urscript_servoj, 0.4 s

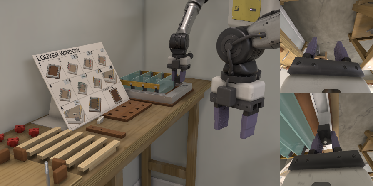R joints 24 92 -81 132 45 -50 1, 199 -423 97, 0 0 -100, -83 55 0, 27. L joints 11 93 -45 138 65 -66 87, 266 400 195, 0 1 -100, -57 82 1, 52. Torso joints 574. Base. Camera 527 1003 453, -10 -95 -28, -99 10 0
servoj([0.4146, 1.5992, -1.4081, 2.2997, 0.7906, -0.8724, 0.0166]) # right
rq_move(182) # right
servoj([0.1859, 1.6230, -0.7795, 2.4026, 1.1352, -1.1490, 1.5162]) # left
rq_move(114) # left
set_torso([0.574])
set_base([0.000, 0.000, 0.0000])

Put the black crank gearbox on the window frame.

servoj([0.3608, 1.6977, -1.4545, 2.2520, 0.7795, -0.7095, -0.0395]) # right
rq_move(255) # right
servoj([0.1861, 1.6220, -0.7792, 2.4030, 1.1343, -1.1508, 1.5169]) # left
set_base([0.000, 0.000, 0.0001])
